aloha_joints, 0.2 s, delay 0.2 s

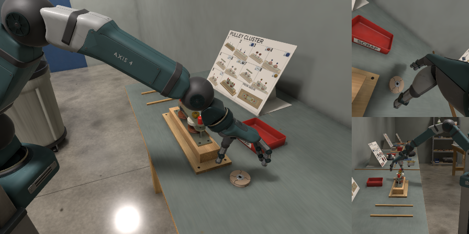R joints 82 35 89 18 0, 166 -647 80, 0 0 -100, 14 -99 0, 96, tips 15 -11 123, 21 104 125, 4 106 126. Torso joints 580. Base. Camera -323 -593 505, 84 20 -51, 19 -98 -7
[1.431, 0.620, 1.553, 0.319, 0.000, 1.00, 0.015, -0.011, 0.123, 0.021, 0.104, 0.125, 0.004, 0.106, 0.126, 0.580, 0.000, 0.000, 0.000]

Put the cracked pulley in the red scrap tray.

[1.431, 0.665, 1.560, 0.267, 0.000, 0.83, 0.015, 0.000, 0.124, 0.021, 0.093, 0.126, 0.004, 0.095, 0.126, 0.580, 0.000, 0.000, 0.000]
